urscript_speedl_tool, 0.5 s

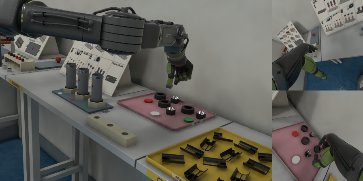R 153 318 1055, 0 100 0, 46 0 89, 22, tips 17 21 107, 17 72 108, 6 44 74, -10 40 66, -21 39 59. L -549 240 1317, 1 100 0, -46 0 -89, 96, tips 15 12 123, 21 -106 124, 4 -106 125, -13 -107 122, -28 -104 102. Base. Camera 422, 2 31 95, 100 -7 0

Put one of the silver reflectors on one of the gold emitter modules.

speedl(in_tool([0.002, 0.002, 0.059, -0.01, -0.01, -0.35]), a=5) # right
rq_move(187) # right
set_thumb([0.000, -0.003, 0.000]) # right
set_index([0.000, 0.003, 0.000]) # right
set_middle([0.000, 0.000, 0.000]) # right
set_ring([0.000, 0.000, 0.000]) # right
set_little([0.000, 0.000, 0.000]) # right
speedl(in_tool([0.000, 0.000, 0.000, 0.00, 0.00, 0.00]), a=5) # left
rq_move(0) # left
set_thumb([0.000, 0.000, 0.000]) # left
set_index([0.000, 0.000, 0.000]) # left
set_middle([0.000, 0.000, 0.000]) # left
set_ring([0.000, 0.000, 0.000]) # left
set_little([0.000, 0.000, 0.000]) # left
set_base([0.000, 0.000, 0.000])
